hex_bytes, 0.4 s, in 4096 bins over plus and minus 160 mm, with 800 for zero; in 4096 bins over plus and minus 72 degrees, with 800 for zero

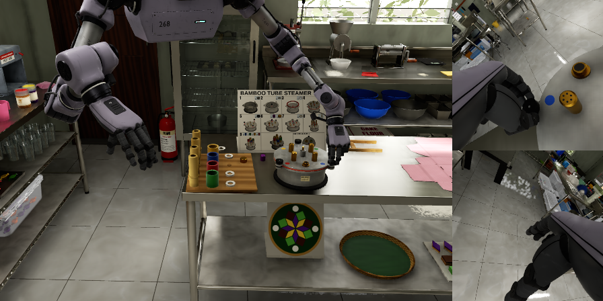R -216 392 808, 0 100 0, 89 0 -45, 96, tips 15 -12 123, 26 105 124, 5 106 125, -16 106 122, -40 102 103. L 415 689 1377, 1 100 1, -2 -1 100, 21, tips 16 -29 124, 22 -66 125, 5 -64 125, -12 -42 56, -28 -39 51. Base. Camera 806, 0 43 90, 100 0 0

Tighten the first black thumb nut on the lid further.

8008008008008008000008008008008008008008008008008008008008008008008077F67FC80C7FBC26F0A800800800800800800800800800800800800800800800800800800
